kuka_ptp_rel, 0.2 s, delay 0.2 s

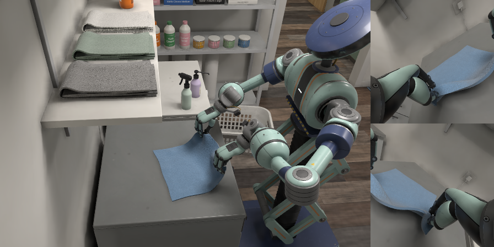R joints 45 21 -52 124 17 -100 51, 505 -34 85, 12 2 -99, 98 18 13, 0, tips 15 40 124, 22 54 127, 5 44 122, -13 47 122. L joints 87 50 -99 138 37 -93 103, 462 177 86, 11 2 -99, -97 -22 -12, 0, tips 22 -43 123, 24 -58 126, 5 -49 124, -12 -48 122. Torso joints 390. Camera 721 1072 1036, -9 -78 -62, -99 10 2

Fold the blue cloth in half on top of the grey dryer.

R: PTP_REL {A1 1.35, A2 2.02, A3 2.68, A4 1.71, A5 -0.27, A6 3.34, A7 -1.49}
L: PTP_REL {A1 2.77, A2 -2.92, A3 1.36, A4 0.02, A5 -1.40, A6 -4.26, A7 0.24}
